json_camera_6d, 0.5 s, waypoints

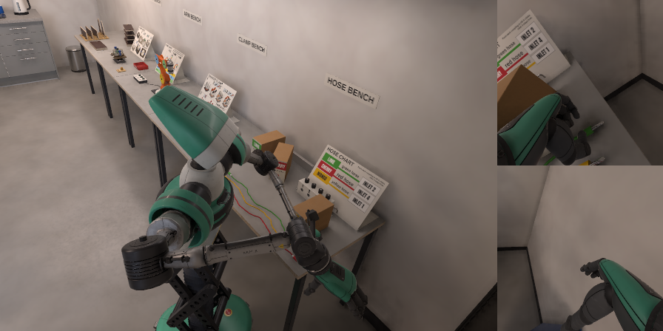R 201 318 780, -6 81 59, 97 19 -17, 96, tips 15 -12 123, 21 106 124, 4 106 125, -13 107 122, -28 104 102. L 304 396 1565, -1 84 54, -82 30 -49, 13, tips 17 -27 107, 17 -67 108, 6 -43 74, -10 -40 66, -21 -39 60. Base. Camera 1259, 6 -81 -59
{"right": {"position": [0.201, 0.318, 0.780], "rotation": [0.251, -0.561, 0.789, 0.966, 0.193, -0.170], "gripper": 0.096, "thumb": [0.015, -0.012, 0.123], "index": [0.021, 0.106, 0.124], "middle": [0.004, 0.106, 0.125], "ring": [-0.013, 0.107, 0.122], "little": [-0.028, 0.104, 0.102]}, "left": {"position": [0.304, 0.396, 1.565], "rotation": [0.577, 0.450, -0.682, -0.817, 0.302, -0.491], "gripper": 0.013, "thumb": [0.017, -0.027, 0.107], "index": [0.017, -0.067, 0.108], "middle": [0.006, -0.043, 0.074], "ring": [-0.010, -0.040, 0.066], "little": [-0.021, -0.039, 0.060]}, "base": [0.000, 0.000, 0.000]}

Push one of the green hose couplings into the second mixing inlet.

{"right": {"position": [0.201, 0.318, 0.780], "rotation": [0.251, -0.561, 0.789, 0.966, 0.193, -0.170], "gripper": 0.096, "thumb": [0.015, -0.012, 0.123], "index": [0.021, 0.106, 0.124], "middle": [0.004, 0.106, 0.125], "ring": [-0.013, 0.107, 0.122], "little": [-0.028, 0.104, 0.102]}, "left": {"position": [0.293, 0.421, 1.592], "rotation": [0.584, 0.447, -0.678, -0.812, 0.307, -0.497], "gripper": 0.013, "thumb": [0.017, -0.027, 0.106], "index": [0.017, -0.067, 0.108], "middle": [0.006, -0.044, 0.074], "ring": [-0.010, -0.040, 0.065], "little": [-0.021, -0.039, 0.060]}, "base": [0.000, 0.000, 0.000]}
